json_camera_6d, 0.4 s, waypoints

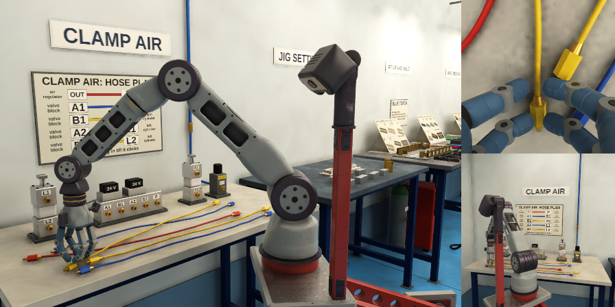R -432 289 1059, -1 99 11, 92 5 -38, 11, tips 18 -15 144, 18 12 143, -18 12 143, -18 -12 143. Base. Camera 474, -1 -99 -15
{"arm": {"position": [-0.432, 0.289, 1.059], "rotation": [0.381, -0.100, 0.919, 0.924, 0.052, -0.378], "gripper": 0.011, "thumb": [0.018, -0.015, 0.144], "index": [0.018, 0.012, 0.143], "middle": [-0.018, 0.012, 0.143], "ring": [-0.018, -0.012, 0.143]}, "base": [0.000, 0.000, 0.000]}

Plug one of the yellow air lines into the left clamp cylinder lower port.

{"arm": {"position": [-0.440, 0.293, 1.063], "rotation": [0.381, -0.099, 0.919, 0.924, 0.053, -0.378], "gripper": 0.028, "thumb": [0.018, -0.022, 0.146], "index": [0.018, 0.021, 0.146], "middle": [-0.018, 0.021, 0.146], "ring": [-0.018, -0.022, 0.146]}, "base": [0.000, 0.000, 0.000]}
